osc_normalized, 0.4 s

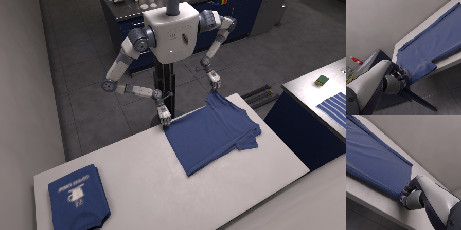R 307 -172 42, 26 0 -97, 97 0 26, 0, tips 15 46 121, 17 58 125, 4 54 124, -12 52 122, -28 54 109. L 212 282 92, 25 3 -97, -96 -13 -25, 0, tips 15 -49 120, 25 -56 125, 3 -56 125, -13 -51 122, -28 -54 109. Base. Camera 996 -490 1183, -52 27 -81, 46 89 0

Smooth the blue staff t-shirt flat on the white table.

[0.000, 0.000, 0.000, 0.000, 0.000, 0.000, 1.00, 0.000, 0.000, 0.000, 0.000, 0.000, 0.000, 0.000, 0.000, 0.000, 0.000, 0.000, 0.000, 0.000, 0.000, 0.000, -0.007, -0.002, -0.007, 0.000, 0.000, 0.000, 1.00, 0.000, 0.000, 0.000, 0.000, 0.000, 0.000, 0.000, 0.000, 0.000, 0.000, 0.000, 0.000, 0.000, 0.000, 0.000, 0.000, 0.000, 0.000]
